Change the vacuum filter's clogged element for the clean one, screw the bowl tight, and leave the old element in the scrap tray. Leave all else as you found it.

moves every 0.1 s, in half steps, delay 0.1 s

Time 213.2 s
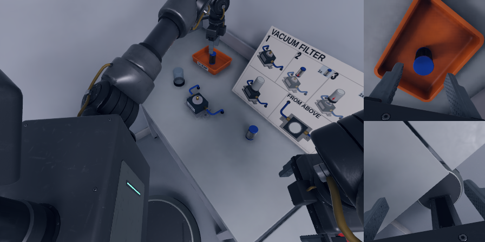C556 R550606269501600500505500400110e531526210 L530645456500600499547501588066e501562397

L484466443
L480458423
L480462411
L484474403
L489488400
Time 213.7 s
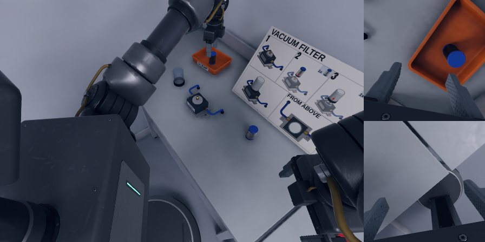C556 R550606269500600500505500400110e531526210 L525637439501600500547500588066e513546382

L495494403
L497496401e546480415
L497494401
L498492400
L501490399
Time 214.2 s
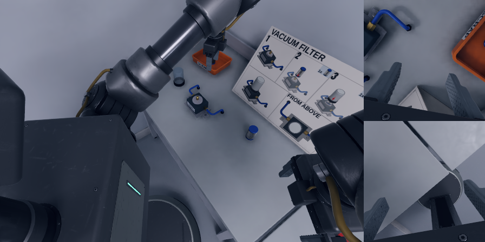C556 R550606269500600500505500400110e531526210 L524636414501600500547500588066e525538359

L506494399
L514500400
L525504405
L534508407
L540508415
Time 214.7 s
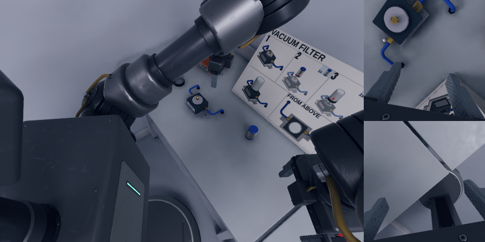C556 R550606269500600500505500400110e531526210 L528635388500600500547500588066e532534336

L546508418
L553508419
L553508419e501502426
L556506419499502499500e492492434
L556504419
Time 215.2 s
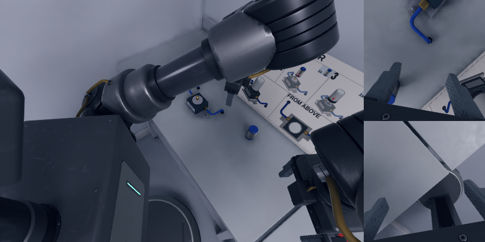C556 R550606269500600500505500400110e531526210 L540637367500600500547500588066e534536315

L556504421
L557506420500500500500
L552516423
L547528429
L530538454e507522477
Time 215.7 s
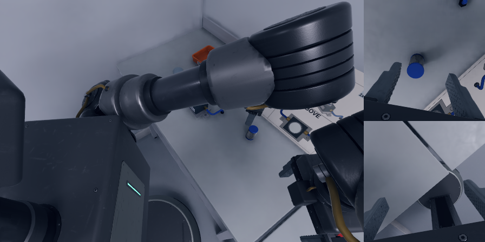C556 R550606269501600500505500400110e531526210 L554640346500600500547500588066e533538298

L514542481
L503532497
hold
hold
hold
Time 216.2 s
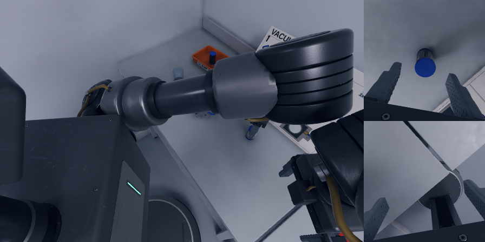C556 R550606270500600500505500400110e531526210 L557647342500600500547500588066e535543296

hold
hold
L500510500500500500495
L500518500
L500528500
